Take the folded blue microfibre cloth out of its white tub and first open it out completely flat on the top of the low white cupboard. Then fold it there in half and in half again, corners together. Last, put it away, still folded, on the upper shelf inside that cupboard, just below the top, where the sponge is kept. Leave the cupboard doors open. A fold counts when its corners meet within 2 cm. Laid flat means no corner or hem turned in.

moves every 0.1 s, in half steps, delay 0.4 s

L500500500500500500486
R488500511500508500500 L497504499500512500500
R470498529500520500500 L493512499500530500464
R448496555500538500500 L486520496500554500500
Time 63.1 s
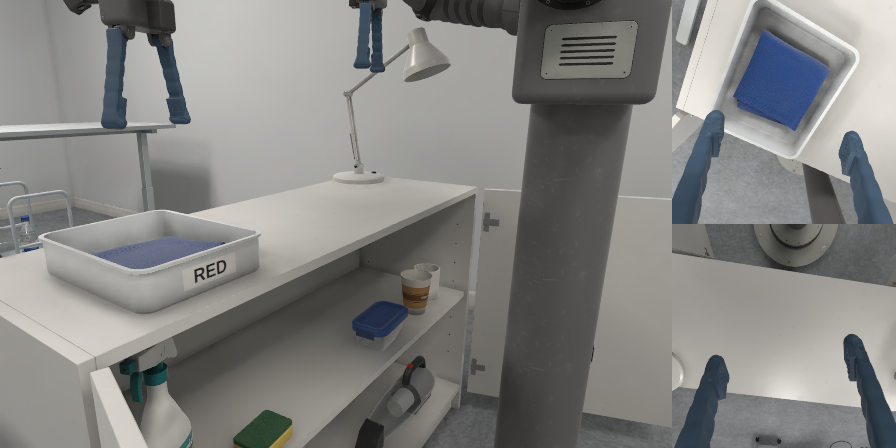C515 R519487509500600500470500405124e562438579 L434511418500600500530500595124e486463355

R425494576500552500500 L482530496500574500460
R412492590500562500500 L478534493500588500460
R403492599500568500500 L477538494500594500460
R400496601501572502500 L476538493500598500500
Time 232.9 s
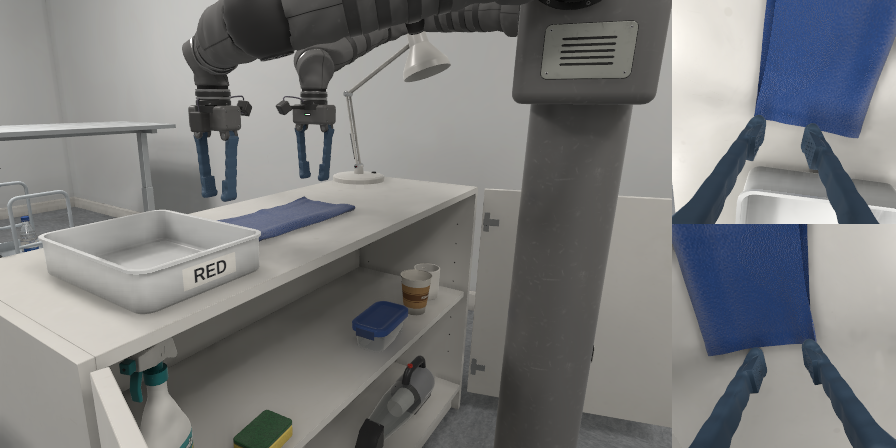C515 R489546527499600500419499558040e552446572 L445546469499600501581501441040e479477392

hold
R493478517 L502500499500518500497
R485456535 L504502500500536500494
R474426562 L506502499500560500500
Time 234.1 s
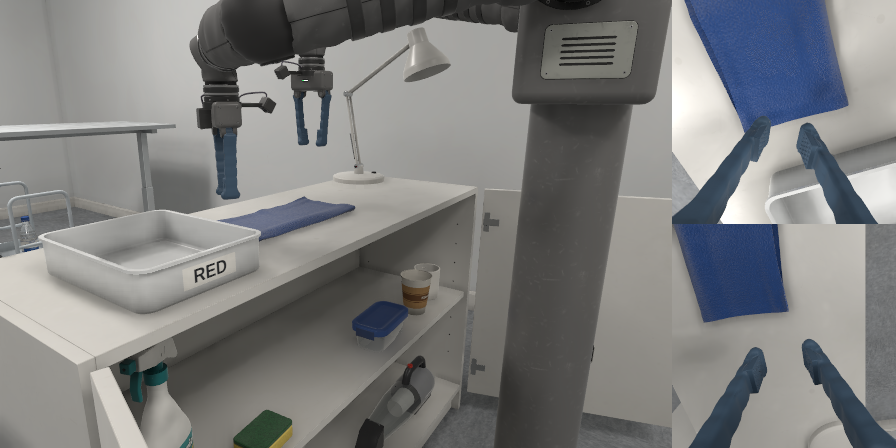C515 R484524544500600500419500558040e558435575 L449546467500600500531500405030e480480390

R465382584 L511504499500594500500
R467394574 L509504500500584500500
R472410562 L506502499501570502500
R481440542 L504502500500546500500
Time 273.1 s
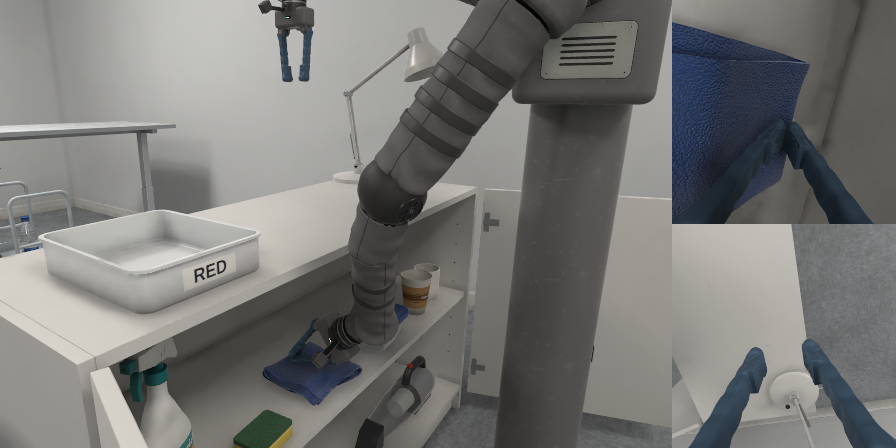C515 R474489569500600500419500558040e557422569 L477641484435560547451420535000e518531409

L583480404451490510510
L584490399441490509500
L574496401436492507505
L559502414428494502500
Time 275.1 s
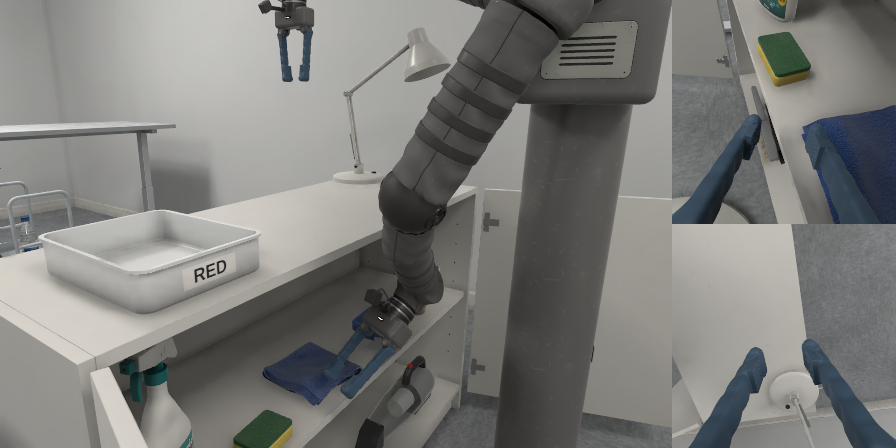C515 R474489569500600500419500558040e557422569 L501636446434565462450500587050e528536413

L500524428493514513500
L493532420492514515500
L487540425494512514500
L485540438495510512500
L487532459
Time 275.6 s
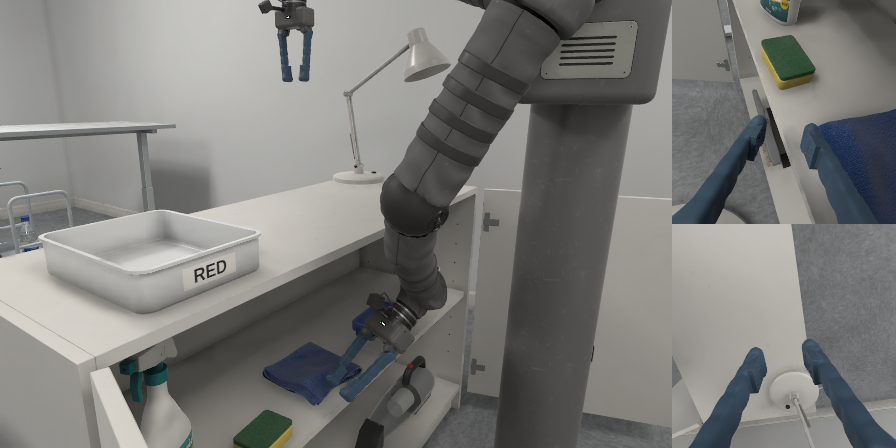C515 R474489569500600500419500558040e557422569 L501637442431562462452500588030e528537411

L493518479497504504500
hold
hold
hold
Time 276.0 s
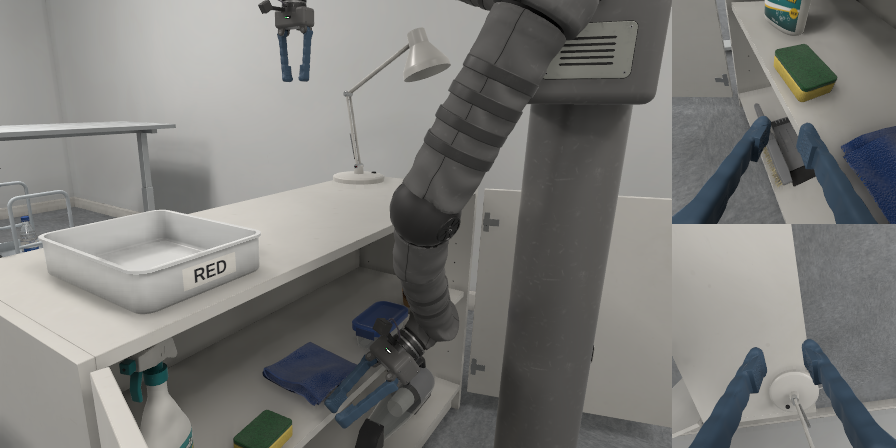C515 R474489569500600500419500558040e557422569 L499643430424555465458500591030e532540407

hold
L503498496518488500500
L504494495538472500497
L507488492564454500500
L509486491580442501495
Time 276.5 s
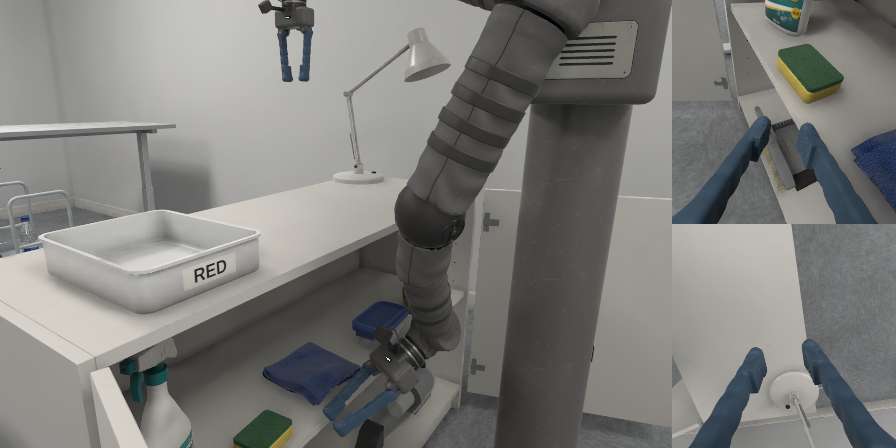C515 R474489569500600500419500558040e557422569 L499644429424554466459500591030e533540407

L510482490590436499500
L509482491596432501494
L510482493596432501500
L510482493596430501500e475470389
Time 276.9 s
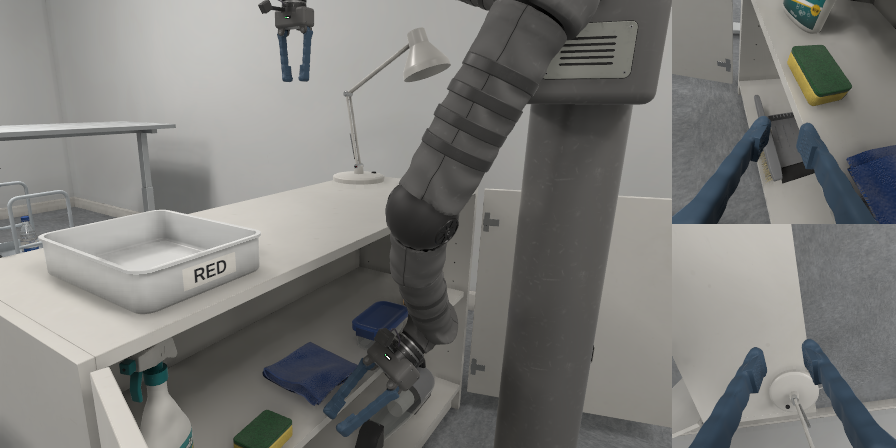C515 R474489569500600500419500558040e557422569 L500643428430564467443478579029e527538398

L508484494596432501500
L509484495595430499497
L509486495592426494500
L507488496586422488500
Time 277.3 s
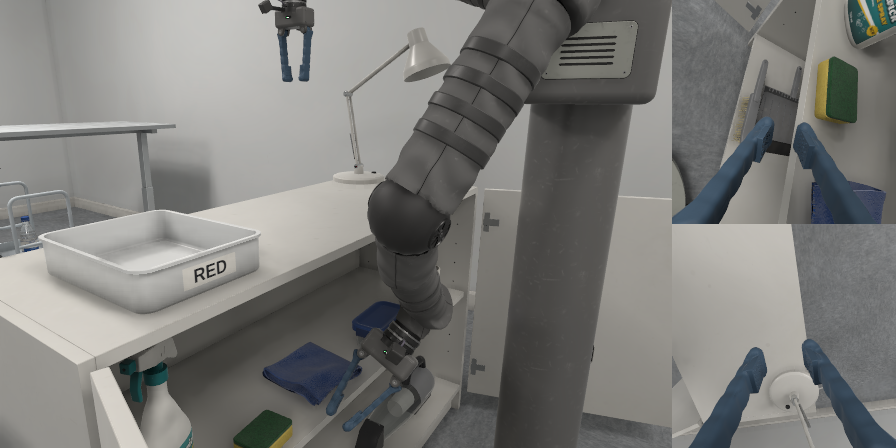C515 R474489569500600500419500558040e557422569 L502641427440578480421448534023e521534381

L507490496580416480500
L507492496574414474500
L508494498572412469500
L505494502571410467500
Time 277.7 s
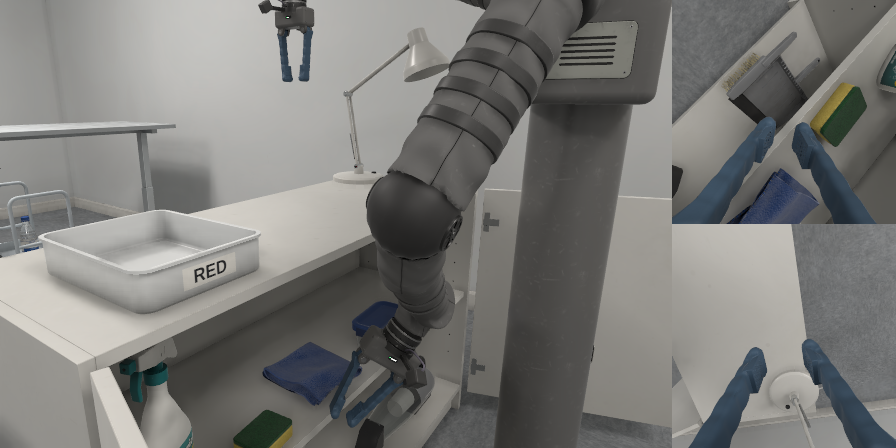C515 R474489569500600500419500558040e557422569 L503638426447584498418448475020e521530365

L504496503571410467500
L501496506571410467500
L497498506571410467500
L494500510570412465506
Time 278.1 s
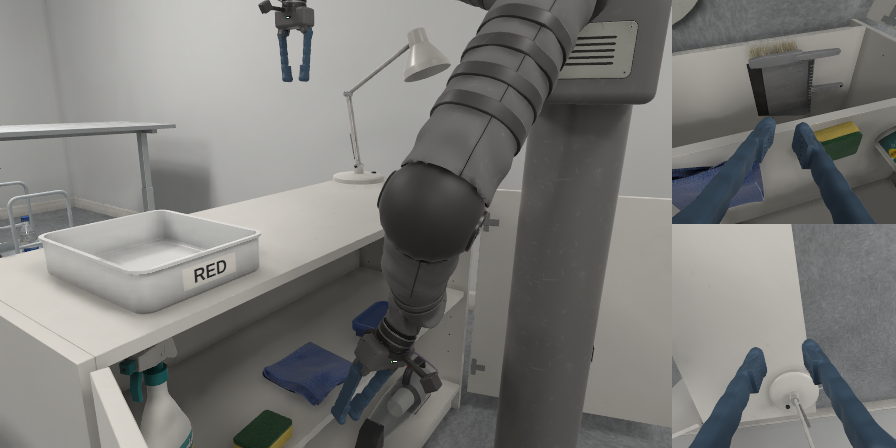C515 R474489569500600500419500558040e557422569 L504637425458590510437479425020e523526354

L492502511562414455500
L492504511556418443513
L491504516552422432500
L490504519549426426514
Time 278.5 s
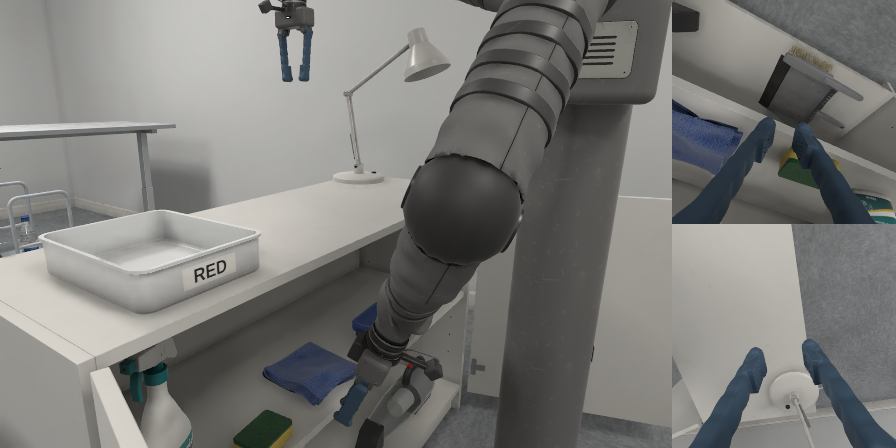C515 R474489569500600500419500558040e557422569 L504637427466591523473514405020e527525348

L485500519543436432500
L487500518536446440500
L487500518531456447500
L488502516527460452507
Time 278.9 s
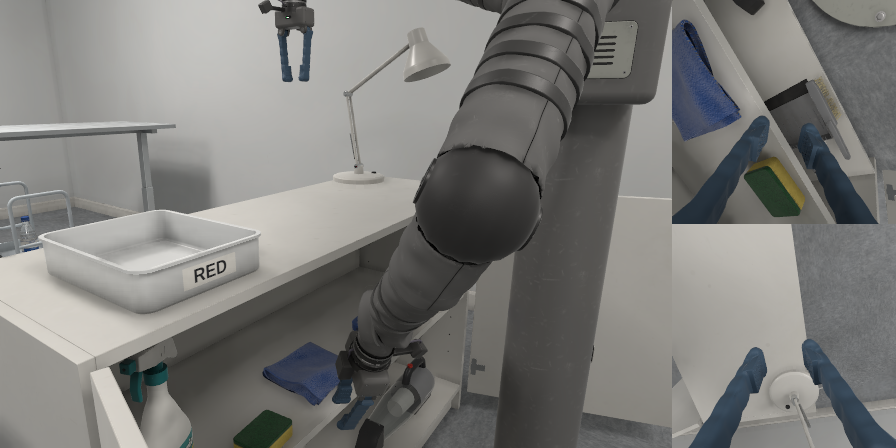C515 R474489569500600500419500558040e557422569 L503638429482590540530544415041e527522344

L483502511523464458500
L480502504519466463500e394450595
L478500501516468466500e422464587
L481500503518470466508e451484569
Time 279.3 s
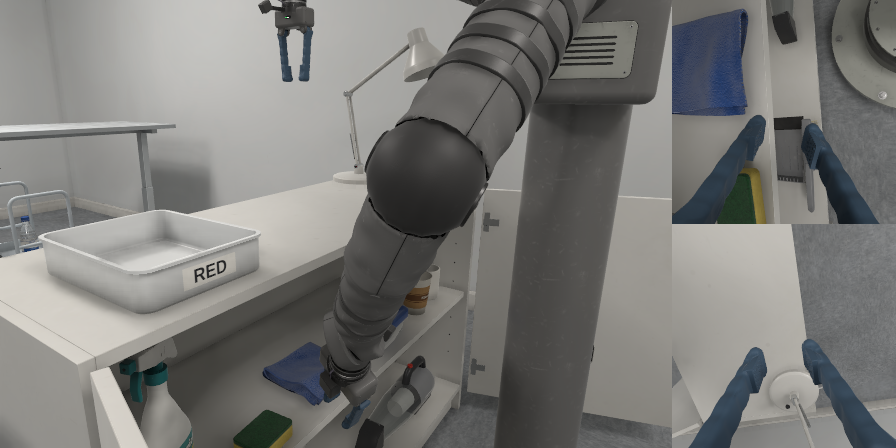C515 R474489568500600500419500558040e557422569 L503638432497584554565543437048e514516349

L483500511524464456500e477506560
L483502518533452442504e506532549
L484502520536446436500e529550537
L488504520534448436500e544560527
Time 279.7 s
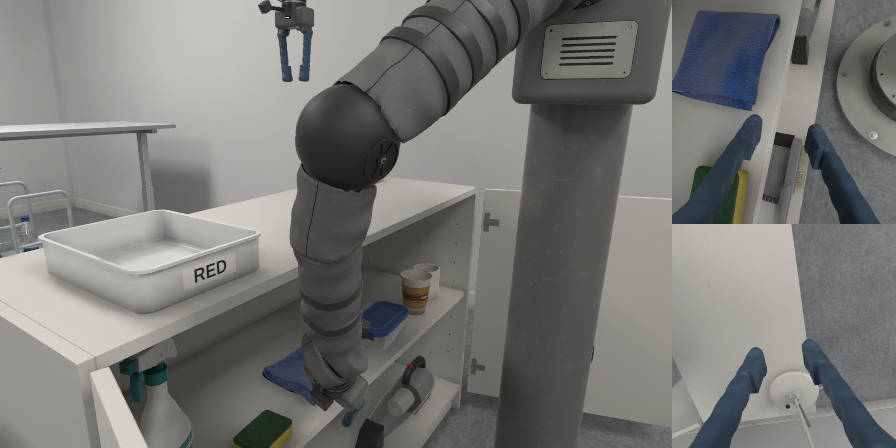C515 R474489568500600500419500558040e557422569 L500639433501578562582535455056e501510362

L490502515527460452500e542552516
L493500508517474468500e529534507
L497500504
hold
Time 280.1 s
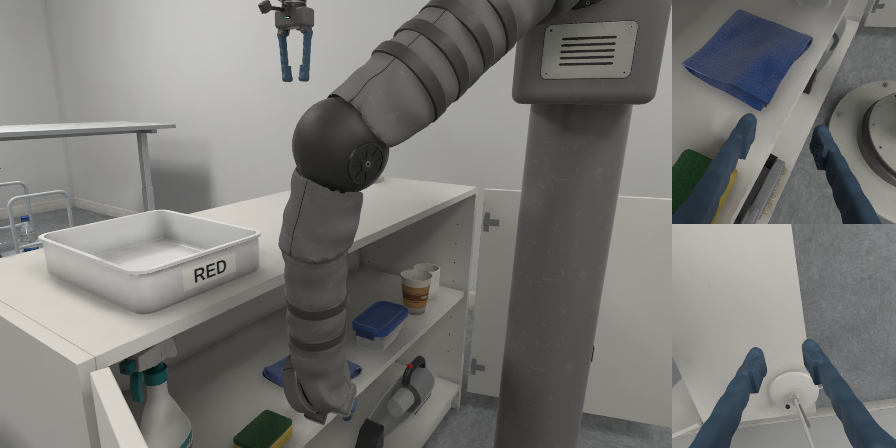C515 R474489569500600500419500558040e557422569 L497639436505567574596516478060e501513368

hold
hold
L501500502499500503493
L499498512496500514500
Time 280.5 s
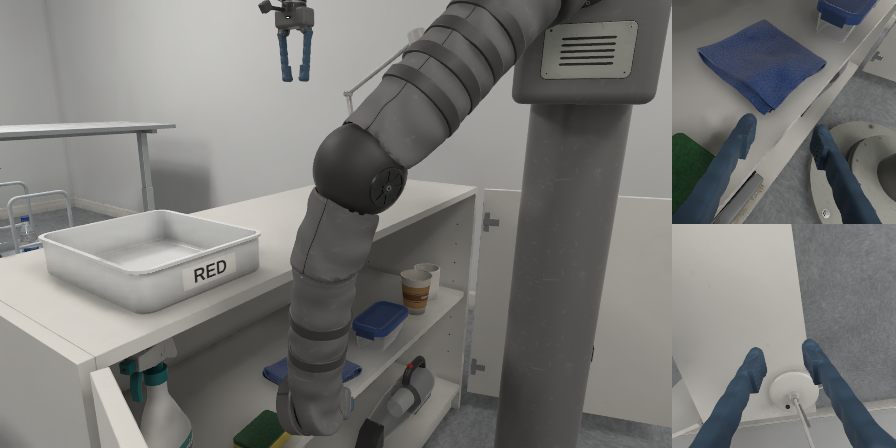C515 R474489569500600500419500558040e557422569 L496639437506559581600500493060e506520370

L497494524493500529481e514496454
L492488540488498545500
L489482551484498559483
L487480552484498559500e579530426
L489482547483500554500
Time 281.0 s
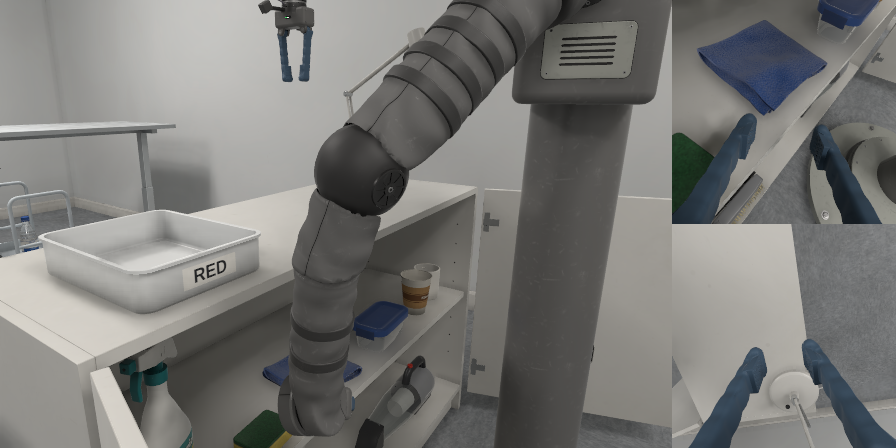C515 R474489569500600500419500558040e557422569 L496639438505559581600501493060e507520370

L488484541486500546500
L489486542487500543489
L485488540489500542500
L480492535487498543500
